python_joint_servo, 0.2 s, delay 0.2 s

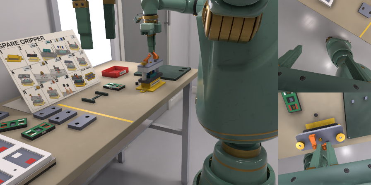R joints 87 75 -72 128 -129 120 -153, 379 -324 165, -2 1 -100, -26 -97 0, 11. L joints 16 131 11 125 162 -95 62, 338 334 323, 0 0 -100, 0 -100 0, 110. Torso joints 285. Base. Camera 118 826 400, 26 -90 -35, -96 -26 -4
right.servo_j([1.524, 1.308, -1.253, 2.242, -2.245, 2.096, -2.663])
right.gripper.move(0.011)
left.servo_j([0.277, 2.290, 0.188, 2.189, 2.832, -1.666, 1.080])
left.gripper.move(0.110)
torso.move(0.285)
base.move(0.000, 0.000, 0.000)

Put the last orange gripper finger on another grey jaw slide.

right.servo_j([1.505, 1.309, -1.259, 2.243, -2.250, 2.071, -2.650])
right.gripper.move(0.007)
